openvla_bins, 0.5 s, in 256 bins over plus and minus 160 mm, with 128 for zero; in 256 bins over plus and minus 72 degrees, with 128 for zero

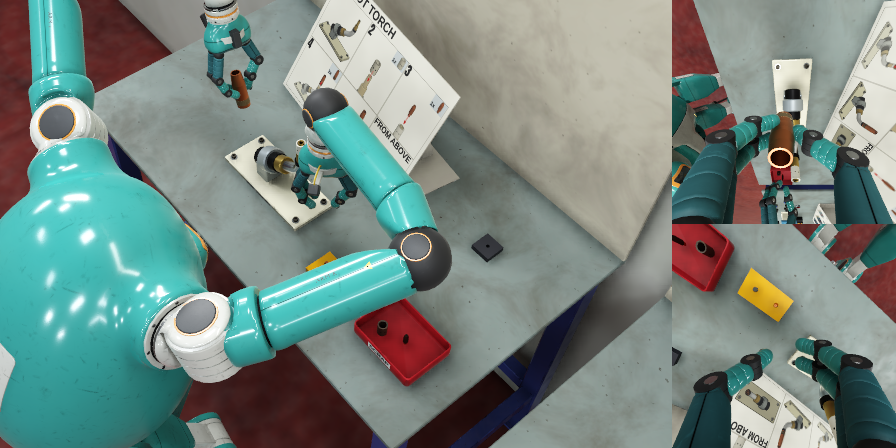R -21 -45 1586, -2 58 82, -98 -17 10, 24, tips 0 -21 145, 12 20 146, -12 20 146. L -183 -262 1671, 13 74 66, 82 -45 35, 13, tips 0 16 145, 12 -12 146, -12 -16 146. Base. Camera 2233, 2 -58 -81

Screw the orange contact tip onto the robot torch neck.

131 168 147 128 115 110 41 128 130 128 128 127 128 128 128 128 128 128 128 128 128 128 0 128 128 128 128 128 128 128 128 128 128 128 128
